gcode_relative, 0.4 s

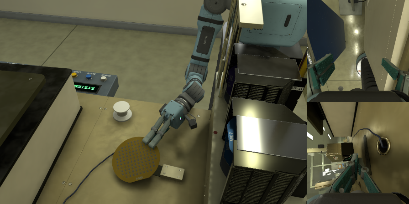R 566 -358 56, 84 -47 -26, -22 13 -97, 0. L 552 212 23, 0 0 -100, 0 -100 0, 120. Camera 1085 -235 724, -71 -16 -68, -20 98 -1

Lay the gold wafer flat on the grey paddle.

T1 G91 G1 X-0.9 Y-1.7 Z-4.6 A-0.1 B0.5 C-0.5 S0.0
